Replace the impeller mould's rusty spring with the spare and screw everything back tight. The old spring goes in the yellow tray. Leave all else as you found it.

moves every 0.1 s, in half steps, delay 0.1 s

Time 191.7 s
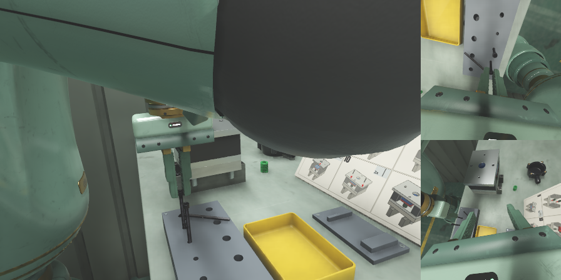C516 R532511357458570557581500559069e511495272 L486547341500600500405500470009e479480412

hold
hold
hold
hold
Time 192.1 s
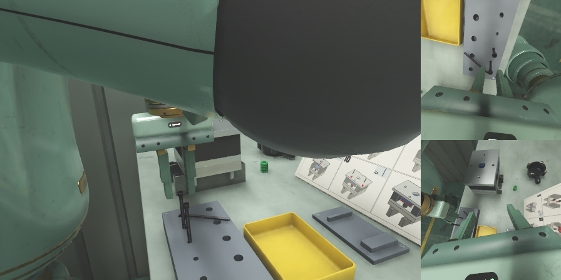C516 R532511357458570557581500559069e511495272 L486547341500600500405500470024e479480412

L500490500
L499480502
L497472503
L497466503
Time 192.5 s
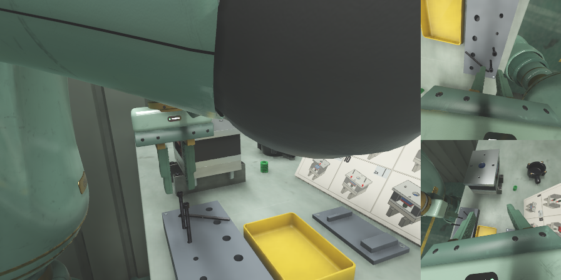C516 R532511357458570557581500559069e511495272 L486544341500600500405500470024e479478412

L498460506e499476508
L499456510500500500506
L498456525
L498454539500500500511
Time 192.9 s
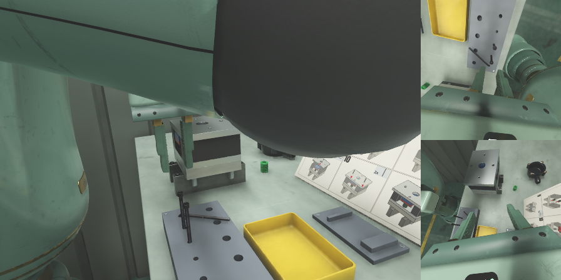C516 R532511357458570557581500559069e511495272 L485535343500600500405500470030e479473414

L498458552
L498466560500498500506
L496476564
L496484564502500501506e483494560
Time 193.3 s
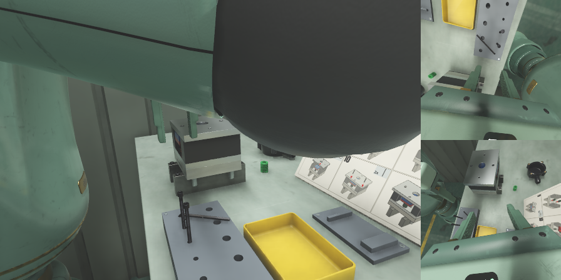C516 R532511357458570557581500559069e511495272 L485526356501600499405500469042e476465429

L497488568
L498490573502500501506
L497492575
L498496573501500503506
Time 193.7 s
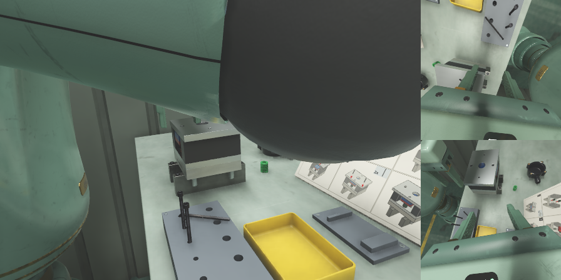C516 R532511357458570557581500559069e511496272 L485524372501600500405500469054e470465443

L498496571
L500496567500500500506
L497498562e463512551
L496502558
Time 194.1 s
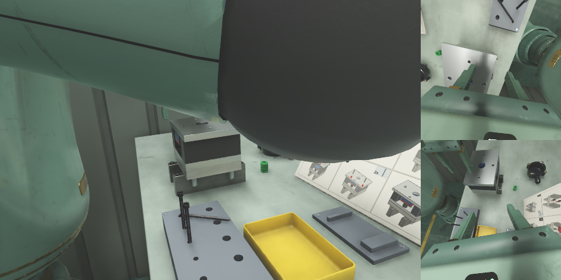C516 R532511357458570557581500559069e511496272 L485523385500600499405500469066e464465453

L497508556
L497516549502500501500
L499520537
L496520526
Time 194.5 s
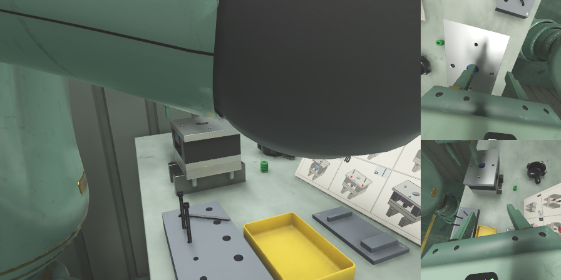C516 R532511357458570557581500559069e511495272 L484526396500600500405500469066e456469463

L497520516
L497520510
L499512504
hold
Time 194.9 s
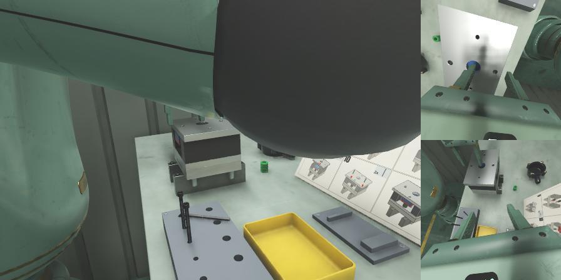C516 R532511357458570557581500559069e511495272 L484531400500600500405500469066e453472466

hold
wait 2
L498502499
L500504500
L500508500
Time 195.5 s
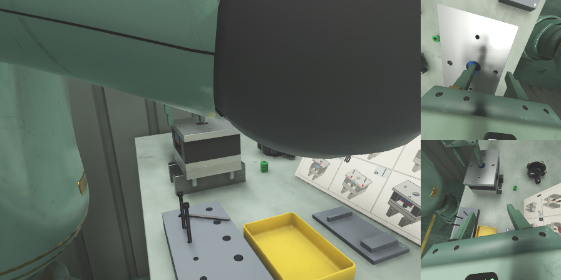C516 R532511357458570557581500559069e511495272 L484531400500600500405500469066e453473466

L500510500
L499512502
L499512502
L500510500
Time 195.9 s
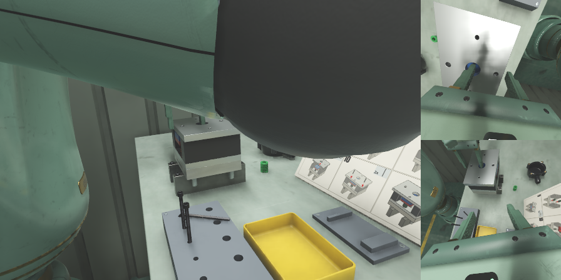C516 R532511357458570557581500559069e511495272 L484533400500600500405500469066e453474466

L500506500
L500502500
hold
hold
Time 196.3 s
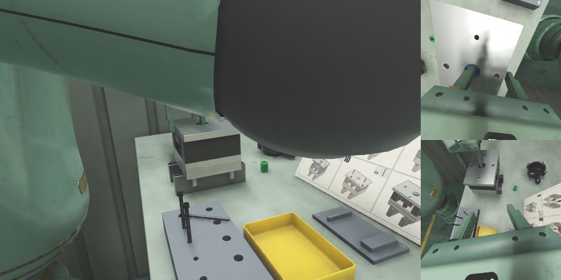C516 R532511357458570557581500559069e511495272 L484535400500600500405500469066e453475466

L498500499500500500460
L498500499500500500460
L500500500500500500460
L506498502501500498490
L506498502501500498490
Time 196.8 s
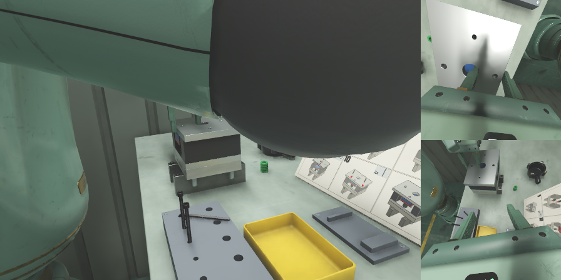C516 R531511357458570557581500559069e511495272 L483535400499600500405499469050e453476466

L504498501501500498490
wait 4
R500500500 L506496502
L505494504
L505492504
L505490504
L506486502
L504486501
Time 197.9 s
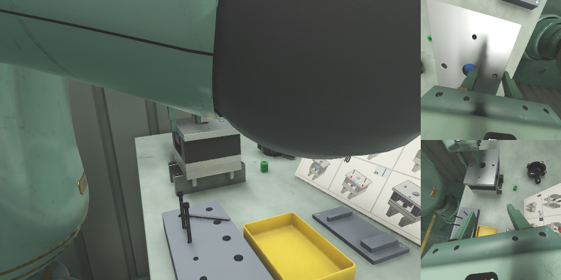C516 R531511357458570557581500559069e511495272 L483534400498600499405498469050e453475466

L504484501
L506482502
L506482502
L504484501
